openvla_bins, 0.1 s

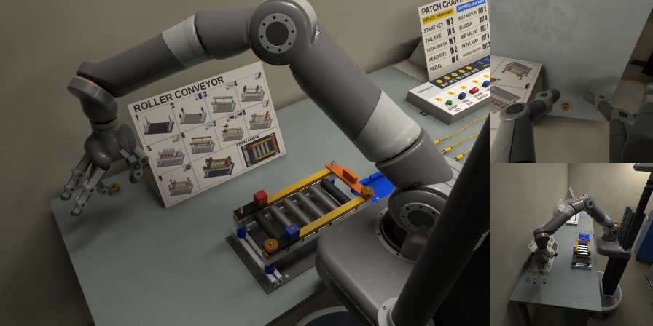R -307 49 977, -3 73 69, -76 43 -49, 41, tips 0 -34 175, 30 125 157, 0 31 178, -30 124 157. Base. Camera 1635, -1 -74 -67

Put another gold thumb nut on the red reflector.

118 127 140 128 133 133 70 128 128 128 128 128 128 128 128 128 128 128 128 128 128 128
